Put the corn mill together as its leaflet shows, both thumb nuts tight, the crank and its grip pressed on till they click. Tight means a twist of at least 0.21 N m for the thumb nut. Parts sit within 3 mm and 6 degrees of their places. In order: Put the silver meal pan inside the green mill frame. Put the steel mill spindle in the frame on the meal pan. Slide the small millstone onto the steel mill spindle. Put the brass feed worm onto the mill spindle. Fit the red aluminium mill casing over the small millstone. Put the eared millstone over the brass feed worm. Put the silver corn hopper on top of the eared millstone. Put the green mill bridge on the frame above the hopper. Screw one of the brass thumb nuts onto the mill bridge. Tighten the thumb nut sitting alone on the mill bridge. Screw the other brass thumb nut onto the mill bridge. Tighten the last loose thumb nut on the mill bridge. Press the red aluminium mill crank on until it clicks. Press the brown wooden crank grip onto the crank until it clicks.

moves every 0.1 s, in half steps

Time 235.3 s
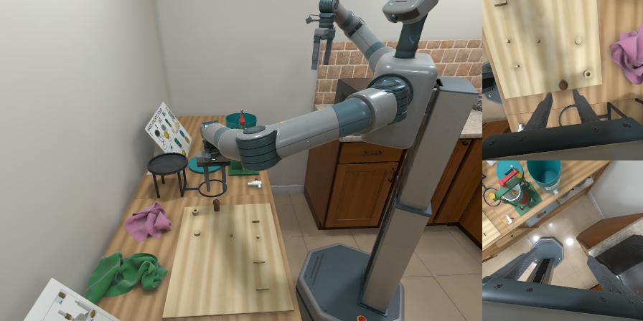C531 R597567591500600500563500577128e655528646 L471668470501600500400501496052e510578398

L496536485
hold
L502504498
hold
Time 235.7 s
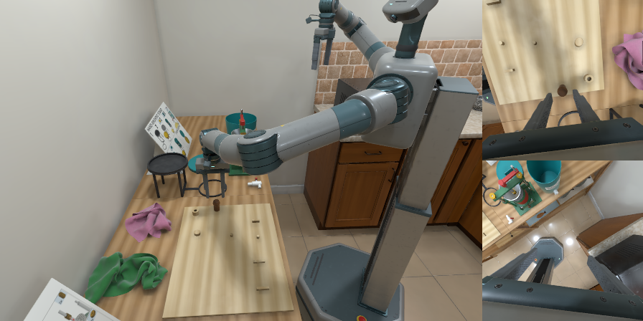C531 R597567591500600500563500577128e655528646 L470672468500600500400500496052e510580397

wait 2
L502498500
L504498503
L503498505
hold
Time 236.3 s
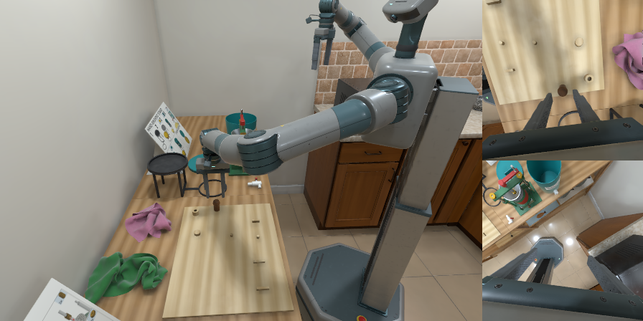C531 R597567591500600500563500577128e655528646 L470672469500600500400500496052e510580397

hold
hold
hold
L502510500
L502526500
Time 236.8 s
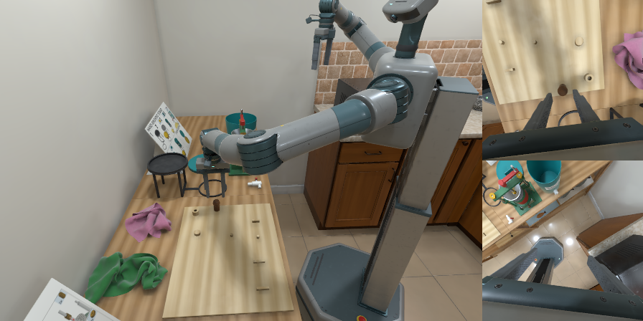C531 R597567591500600500563500577128e655528646 L470673469500600500400500496052e510581397

L502542500
L502552500500502502500e497520518
L502550498
L502546498
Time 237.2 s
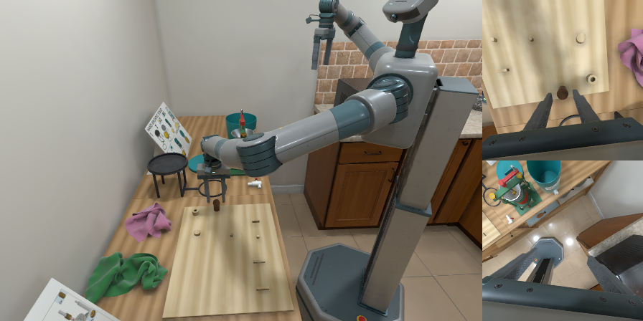C531 R597567591500600500563500577128e655528646 L470680469500600500400500497052e510584399

L502536498
L502530498
hold
hold
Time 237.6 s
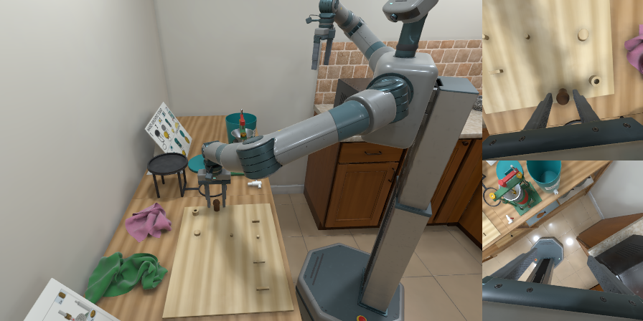C531 R597567591500600500563500577128e655528646 L470686469500600500400500497052e510586400

L500502500
L502500500500500500460
L502498500500500500460
L502498500500500500460
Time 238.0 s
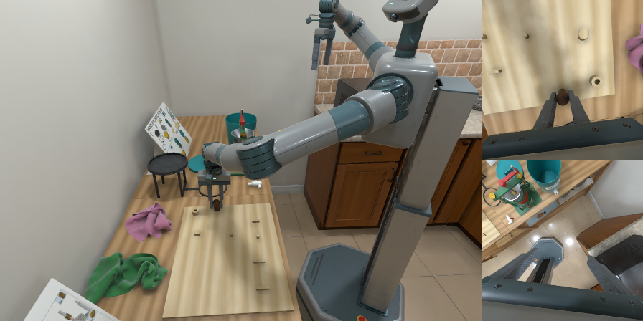C531 R597567591500600500563500577128e655528646 L470687469500600500400500497030e510586401

hold
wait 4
L502480498
L502460500
L504438513
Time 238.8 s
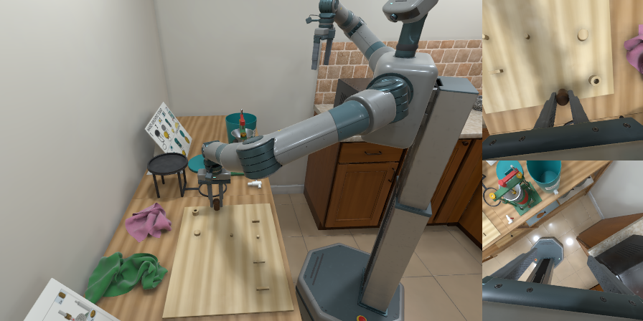C531 R597567591500600500563500577128e655528646 L470684469499600500400499497029e510585400

L509426532
L519416558
L525406581
L529402594
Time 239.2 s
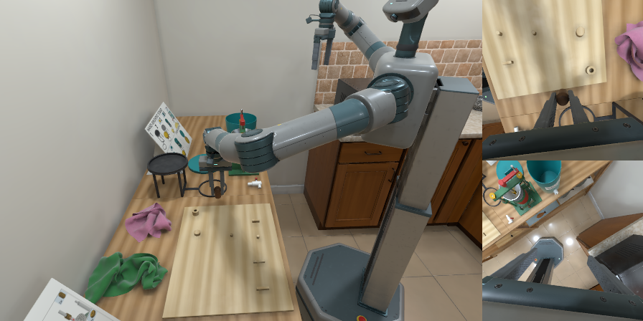C531 R597567591500600500563500577128e655528646 L472672477499600500400499497029e508581403

L528400598e470460568
L528400600
L527402602
L529406606
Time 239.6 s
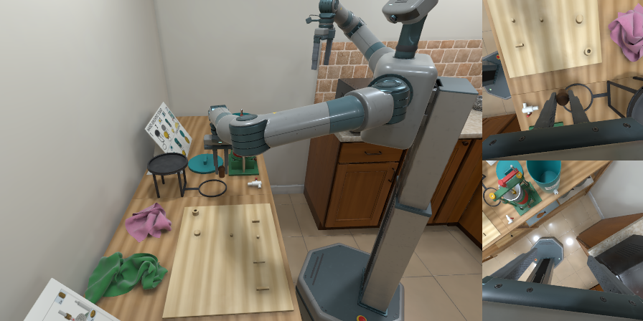C531 R597567591500600500563500577128e655528646 L476656493499600500400499497029e504574413

L528412610
L530414613
L530416613
L529420614
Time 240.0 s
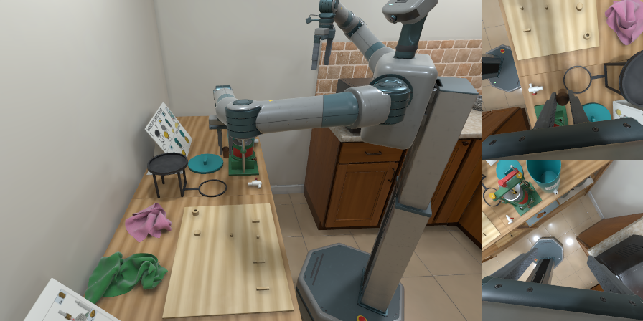C531 R597567591500600500563500577128e655528646 L481642511500600499400500497029e501569428

L529424618
L530426621
L534428623
L536430626
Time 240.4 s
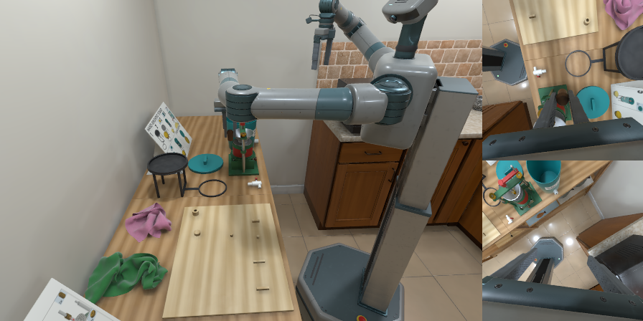C531 R597567591500600500563500577128e655528646 L485630531500600499400500497029e500563447

L538432626
L537436628
L537440630
L537442630
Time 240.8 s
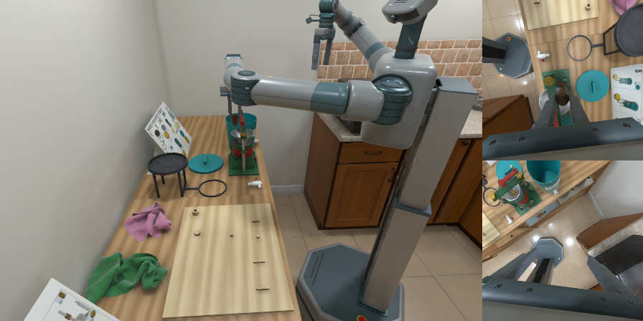C531 R597567592500600500563500577128e655528646 L491620552500600499400500497029e504557468

L537440628
L534442625
L531446617
L526462598502498502500
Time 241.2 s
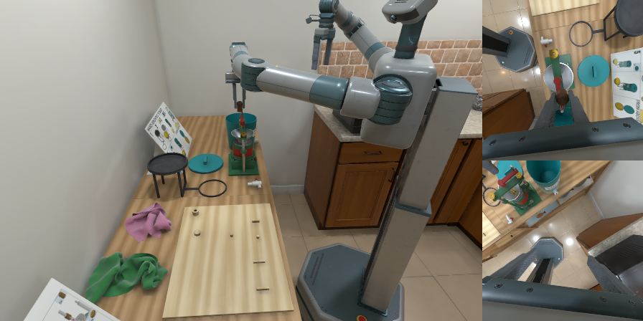C531 R597567592500600500563500577128e655528646 L497611573500600499400500497029e513552490

L520484572
L511508542
L505524517
L502524502
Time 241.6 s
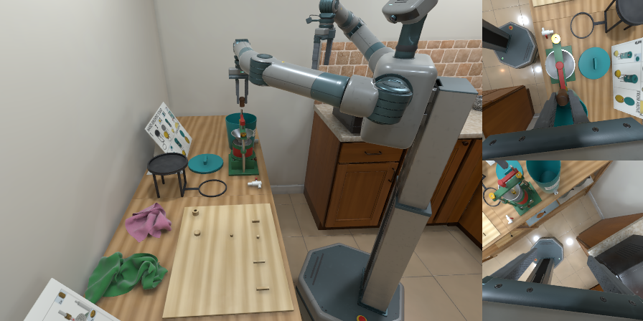C531 R598567592500600500563500577128e655528646 L499610583499600499400499496029e519551500

L500514498
hold
hold
hold
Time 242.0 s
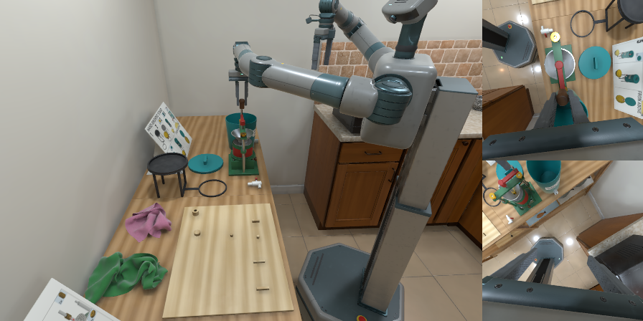C531 R597567592500600500563500577128e655528646 L499612583499600500400499496029e519552500

hold
hold
hold
hold
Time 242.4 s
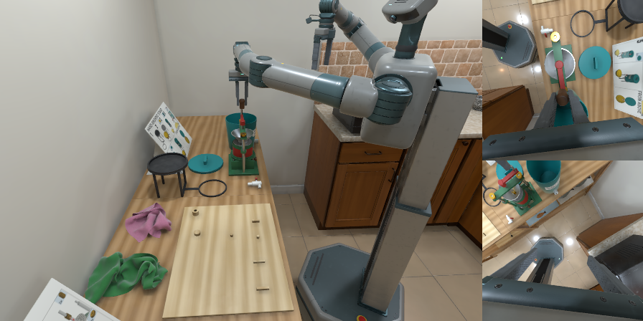C531 R597567592500600500563500577128e655528646 L499612583499600500400499496029e519552500

hold
L501498492
hold
hold
hold
